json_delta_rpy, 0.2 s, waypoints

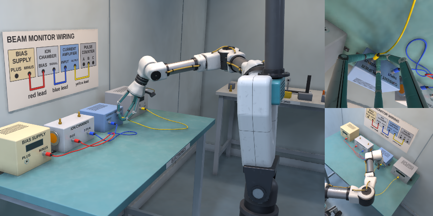R 713 -337 44, 43 6 -90, -14 99 0, 8, tips 0 -22 196, 3 2 199, -6 1 200. Base. Camera -110 1046 525, 39 -88 -26, -91 -41 4

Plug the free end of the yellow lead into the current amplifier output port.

{"arm": {"position": {"x": 1.6, "y": -0.8, "z": 0.7}, "rotation": {"roll": -0.2, "pitch": 0.3, "yaw": -0.5}, "grip": 0.09, "thumb": {"thumb_x": 0.0, "thumb_y": -7.1, "thumb_z": 2.2}, "index": {"index_x": 3.2, "index_y": -0.1, "index_z": 1.5}, "middle": {"middle_x": 0.3, "middle_y": 2.0, "middle_z": -0.2}}, "base": {"forward": -0.3, "left": 0.1, "turn_left": 0.0}}
